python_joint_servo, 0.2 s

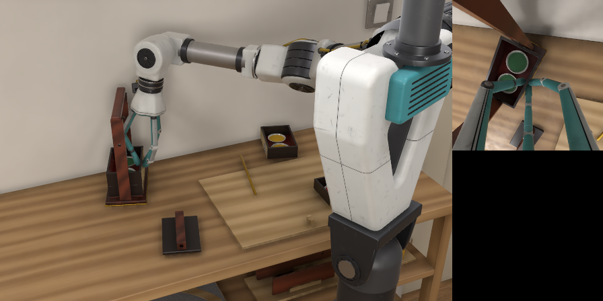R joints 62 16 -51 48 -125 84 -23, 709 -75 76, 10 13 -99, -70 -69 -16, 4, tips 0 -11 200, 6 5 199, -5 5 199. Torso joints 500. Base. Camera -394 725 878, 61 -61 -50, -71 -70 -1
arm.servo_j([1.081, 0.277, -0.897, 0.842, -2.185, 1.460, -0.398])
arm.gripper.move(0.004)
arm.move_thumb(0.000, -0.011, 0.200)
arm.move_index(0.006, 0.005, 0.199)
arm.move_middle(-0.005, 0.005, 0.199)
torso.move(0.500)
base.move(0.000, 0.000, 0.000)

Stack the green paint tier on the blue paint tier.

arm.servo_j([1.081, 0.277, -0.897, 0.841, -2.185, 1.459, -0.398])
arm.gripper.move(0.010)
arm.move_thumb(0.000, -0.015, 0.200)
arm.move_index(0.010, 0.007, 0.199)
arm.move_middle(-0.009, 0.008, 0.199)
